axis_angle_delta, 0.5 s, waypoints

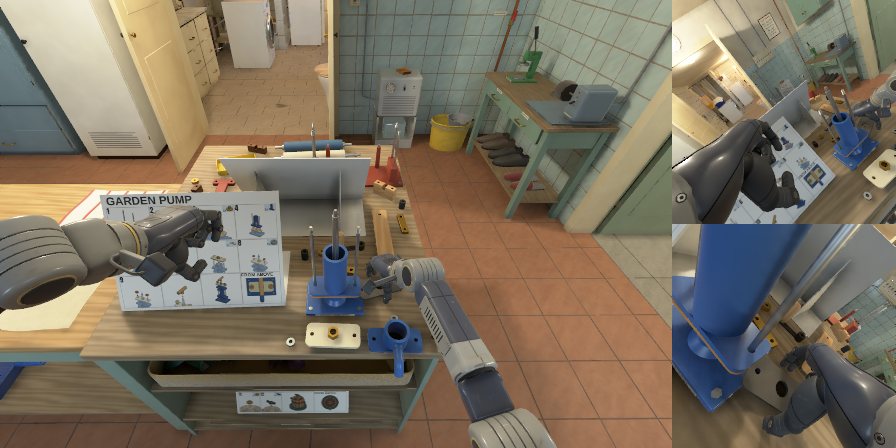R 622 -114 18, 8 3 -100, 94 33 8, 76, tips 15 0 124, 24 90 126, 7 91 125, -10 40 62, -22 40 57. L 458 207 330, 25 -18 -95, -92 26 -29, 20, tips 17 -23 106, 17 -72 108, 6 -43 74, -10 -40 66, -21 -39 60. Base. Head 0 43. Camera 117 1 717, 73 0 -68, 0 -100 0

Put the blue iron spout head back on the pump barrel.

right position: -0.8 -1.4 4.8; rotation: 0.31 0.67 0.68 1.4; gripper: 7.2; thumb: 0.0 0.3 0.0; middle: 0.0 0.0 0.0; ring: 0.0 0.0 0.4; little: 0.1 0.0 0.2
left position: 0.0 0.0 0.0; gripper: 2.0; thumb: 0.0 0.1 0.0; index: 0.0 0.0 0.0; middle: 0.0 0.0 0.0; ring: 0.0 0.0 0.0; little: 0.0 0.0 0.0
base: 0.0 0.0 0.0
